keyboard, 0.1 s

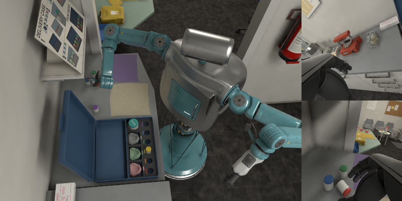R -284 1355 1002, -51 85 11, 21 -1 98, 50, tips 15 14 124, 22 79 126, 4 79 125. L 364 1035 339, 0 100 0, 71 0 71, 96, tips 15 12 123, 21 -106 124, 4 -106 125. Base. Camera 1454, 3 84 54, 100 -4 0

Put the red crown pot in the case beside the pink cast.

R> f2 w4 e4 j1 x1
